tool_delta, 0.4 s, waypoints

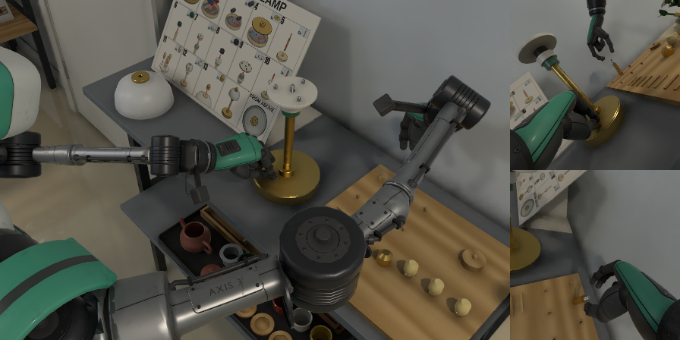R 289 655 703, 0 100 -1, 8 1 100, 36, tips 15 21 125, 24 72 126, 6 72 125, -10 40 66, -22 39 60. L 29 749 730, 47 86 20, -79 51 -33, 0, tips 9 -54 119, 16 -58 127, 6 -44 70, -10 -42 61, -21 -40 56. Base. Camera 770, 1 71 71, 100 -1 0

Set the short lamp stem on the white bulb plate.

R489502510500500500499t500500500m500500500r500499500l500500501 L498510519496500499501t506506504i502516495m500501500r500500499l500500500 B500500500
